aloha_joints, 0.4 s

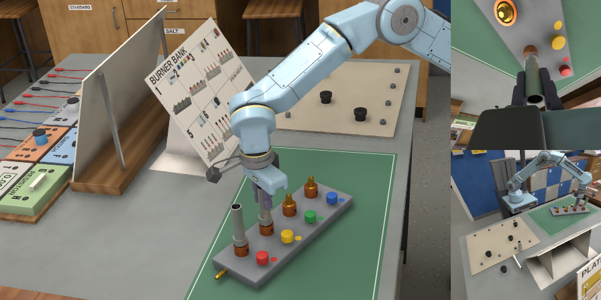R joints -27 46 10 74 -28 70 151, 580 332 109, 0 0 -100, -74 67 0, 21. Torso joints 517. Base. Camera 261 1320 860, 31 -80 -52, -95 -30 -11
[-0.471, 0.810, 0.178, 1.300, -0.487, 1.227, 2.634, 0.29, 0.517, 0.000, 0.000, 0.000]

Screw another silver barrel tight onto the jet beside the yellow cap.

[-0.479, 0.800, 0.162, 1.317, -0.470, 1.216, 2.804, 0.17, 0.517, 0.000, 0.000, 0.000]
